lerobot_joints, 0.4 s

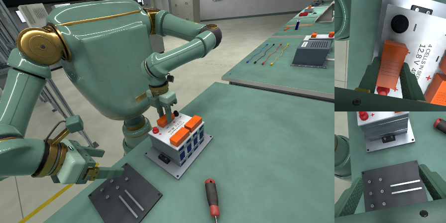R joints 10 46 5 115 133 -126 -17, 362 -289 196, 0 62 -79, 100 0 0, 90. L joints 80 10 -97 112 -140 105 -20, 309 -18 143, 0 1 -100, 100 -1 0, 32. Torso joints 402. Base. Camera 680 -335 504, -61 55 -57, 73 66 -15
{"right_j1.pos": 10.3, "right_j2.pos": 46.0, "right_j3.pos": 4.9, "right_j4.pos": 114.5, "right_j5.pos": 133.4, "right_j6.pos": -126.4, "right_j7.pos": -17.4, "right_grip.pos": 82, "left_j1.pos": 79.5, "left_j2.pos": 9.8, "left_j3.pos": -97.5, "left_j4.pos": 111.6, "left_j5.pos": -140.1, "left_j6.pos": 104.7, "left_j7.pos": -20.1, "left_grip.pos": 29, "t1.pos": 401.5, "forward.pos": 0.0, "left.pos": 0.0, "turn_left.pos": 0.0}

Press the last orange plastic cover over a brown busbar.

{"right_j1.pos": 10.3, "right_j2.pos": 46.1, "right_j3.pos": 4.9, "right_j4.pos": 114.5, "right_j5.pos": 133.4, "right_j6.pos": -126.4, "right_j7.pos": -17.4, "right_grip.pos": 82, "left_j1.pos": 79.2, "left_j2.pos": 9.8, "left_j3.pos": -97.8, "left_j4.pos": 111.4, "left_j5.pos": -140.4, "left_j6.pos": 104.4, "left_j7.pos": -20.0, "left_grip.pos": 21, "t1.pos": 401.5, "forward.pos": 0.0, "left.pos": 0.0, "turn_left.pos": 0.0}
